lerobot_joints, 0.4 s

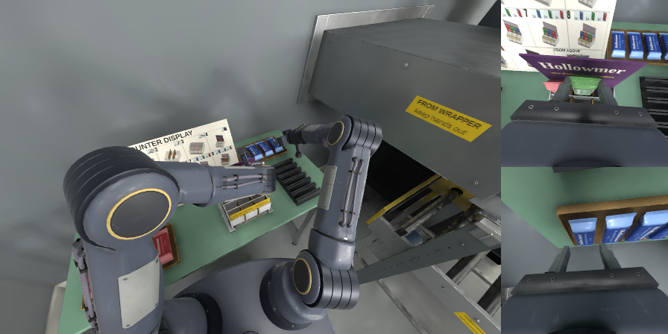R joints 17 45 -7 74 39 20 109, 692 -375 932, 69 14 -71, -20 98 0, 57. L joints -58 46 -4 100 -67 56 108, 454 -89 1012, 68 18 -71, 20 -98 -6, 49. Torso joints 522. Base. Camera 48 -23 1533, 63 -18 -75, -27 -96 0
{"right_j1.pos": 17.0, "right_j2.pos": 45.0, "right_j3.pos": -7.1, "right_j4.pos": 74.5, "right_j5.pos": 38.6, "right_j6.pos": 20.4, "right_j7.pos": 108.9, "right_grip.pos": 52, "left_j1.pos": -58.0, "left_j2.pos": 45.7, "left_j3.pos": -3.9, "left_j4.pos": 99.7, "left_j5.pos": -67.1, "left_j6.pos": 56.4, "left_j7.pos": 108.0, "left_grip.pos": 45, "t1.pos": 521.7, "forward.pos": 0.0, "left.pos": 0.0, "turn_left.pos": 0.0}

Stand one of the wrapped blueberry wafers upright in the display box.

{"right_j1.pos": 17.0, "right_j2.pos": 45.0, "right_j3.pos": -7.1, "right_j4.pos": 74.5, "right_j5.pos": 38.6, "right_j6.pos": 20.4, "right_j7.pos": 108.9, "right_grip.pos": 52, "left_j1.pos": -58.4, "left_j2.pos": 49.4, "left_j3.pos": -5.8, "left_j4.pos": 101.5, "left_j5.pos": -69.5, "left_j6.pos": 53.2, "left_j7.pos": 116.1, "left_grip.pos": 36, "t1.pos": 521.7, "forward.pos": -0.1, "left.pos": 0.0, "turn_left.pos": 0.0}
